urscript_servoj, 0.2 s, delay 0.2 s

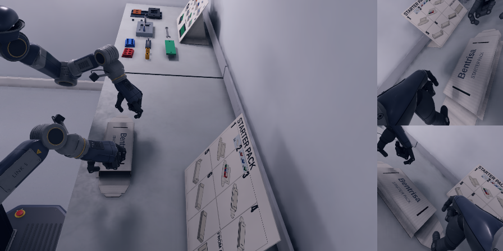R joints 64 68 -93 125 41 -63 45, 443 -125 926, 14 11 -98, 92 36 17, 35, tips 15 12 111, 15 81 112, 6 44 74, -10 40 66, -21 39 60. L joints 51 47 -62 108 51 -86 2, 480 162 915, -3 -2 -100, -84 54 2, 35, tips 15 -12 111, 15 -81 112, 7 -43 75, -10 -40 67, -22 -39 60. Torso joints 542. Base. Camera 571 -805 1634, 12 78 -61, 99 -7 10
servoj([1.1094, 1.1794, -1.6221, 2.1901, 0.7166, -1.0963, 0.7810]) # right
rq_move(162) # right
set_thumb([0.015, 0.012, 0.111]) # right
set_index([0.015, 0.081, 0.112]) # right
set_middle([0.006, 0.044, 0.074]) # right
set_ring([-0.010, 0.040, 0.066]) # right
set_little([-0.021, 0.039, 0.060]) # right
servoj([0.8987, 0.8258, -1.0826, 1.8835, 0.8986, -1.5045, 0.0329]) # left
rq_move(163) # left
set_thumb([0.015, -0.012, 0.111]) # left
set_index([0.015, -0.081, 0.112]) # left
set_middle([0.007, -0.043, 0.075]) # left
set_ring([-0.010, -0.040, 0.067]) # left
set_little([-0.022, -0.039, 0.060]) # left
set_torso([0.542])
set_base([0.000, 0.000, 0.0000])

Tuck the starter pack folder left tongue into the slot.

servoj([1.1014, 1.1820, -1.6403, 2.1210, 0.6737, -1.2193, 0.8974]) # right
set_middle([0.006, 0.043, 0.075]) # right
servoj([1.0929, 0.6983, -1.1534, 2.0211, 0.6828, -1.5534, 0.1834]) # left
set_thumb([0.015, -0.012, 0.110]) # left
set_middle([0.006, -0.044, 0.075]) # left
set_ring([-0.010, -0.040, 0.066]) # left
set_torso([0.543])
set_base([0.000, 0.000, -0.0001])
